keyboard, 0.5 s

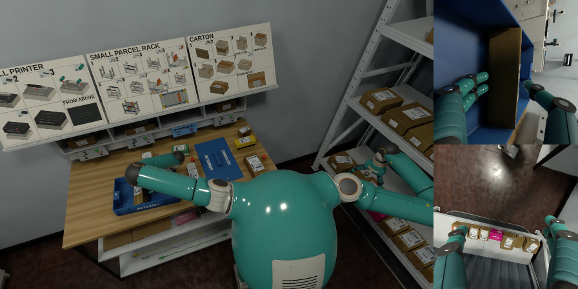R 717 1013 648, 0 100 0, -59 0 80, 126, tips 0 -75 146, 12 74 147, -12 74 147. L -405 1029 639, -76 50 -42, -50 -86 -11, 60, tips 0 39 145, 12 -37 147, -12 -38 147. Base. Camera 1084, -2 74 67, 100 3 0

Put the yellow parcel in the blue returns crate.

L> d6 w2 x1
